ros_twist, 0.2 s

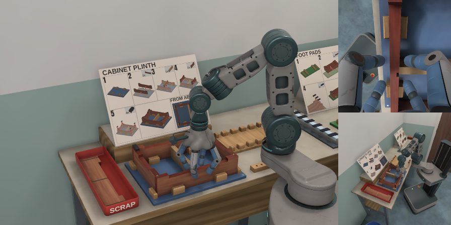R 432 -44 67, 0 0 -100, -2 -100 0, 57, tips 0 -38 158, 38 0 157, 0 38 157, -39 0 157. Base. Camera 140 1167 885, 28 -85 -44, -95 -31 -1

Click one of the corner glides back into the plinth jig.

twist: {linear: {x: 0.000, y: 0.000, z: 0.113}, angular: {x: 0.00, y: 0.00, z: 0.00}}
gripper: {position: 0.057}
thumb: {thumb_x: 0.000, thumb_y: 0.000, thumb_z: 0.000}
index: {index_x: 0.000, index_y: 0.000, index_z: 0.000}
middle: {middle_x: 0.000, middle_y: 0.000, middle_z: 0.000}
ring: {ring_x: 0.000, ring_y: 0.000, ring_z: 0.000}
cmd_vel: {linear: {x: 0.000, y: 0.000}, angular: {z: 0.00}}
